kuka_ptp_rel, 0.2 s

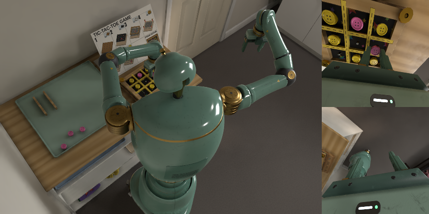R joints 95 82 -58 97 -158 160 -46, 405 -510 294, 1 0 -100, -17 -99 0, 75. L joints 102 5 -108 77 122 -88 125, 515 -9 73, 0 0 -100, 47 -88 0, 27. Torso joints 280. Base. Camera -499 257 1386, 50 -17 -85, -23 -97 5

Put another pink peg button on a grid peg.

L: PTP_REL {A1 -0.19, A2 -0.50, A3 0.10, A4 -1.02, A5 0.15, A6 -0.17, A7 -0.43}
L: GRIP(20.8)
